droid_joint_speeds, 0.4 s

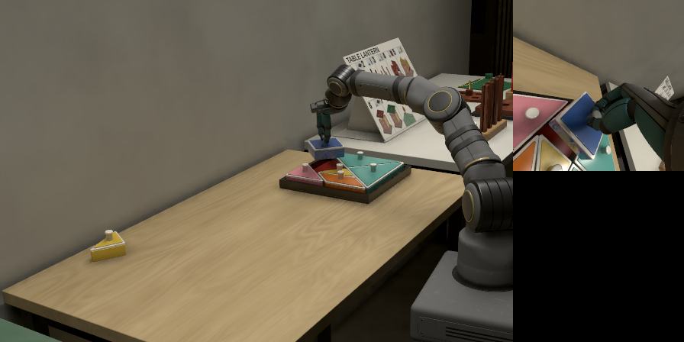R joints -122 -53 -124 52 -67 57 37, 573 -372 919, 2 -8 -100, 67 -74 8, 6, tips 13 30 104, 18 50 105, 3 48 105. Torso joints 404. Base. Camera -189 1501 1497, 44 -84 -31, -89 -45 -4

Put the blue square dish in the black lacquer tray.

[0.04, -0.01, -0.03, 0.13, -0.05, -0.09, 0.10, 1.00, 0.000, 0.000, 0.000, 0.000, 0.000, 0.000, 0.000, 0.000, 0.000, 0.000, 0.000, 0.000, 0.000]
